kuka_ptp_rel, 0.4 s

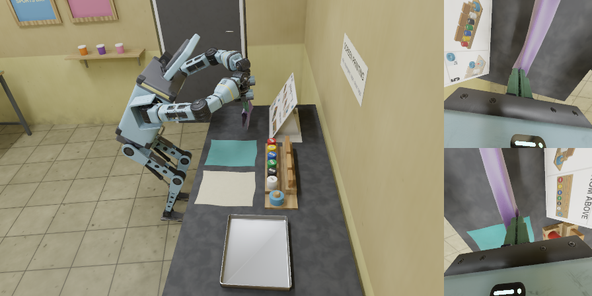R joints 132 18 -79 71 86 -101 -38, 629 -109 168, 14 -1 -99, 99 0 14, 2. L joints 146 14 -104 67 -73 86 -39, 631 83 170, 13 0 -99, -99 0 -13, 2. Torso joints 307. Base. Camera 759 -1808 1112, -14 80 -58, 99 12 -9

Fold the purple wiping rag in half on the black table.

R: GRIP(3.8)
L: GRIP(0.3)
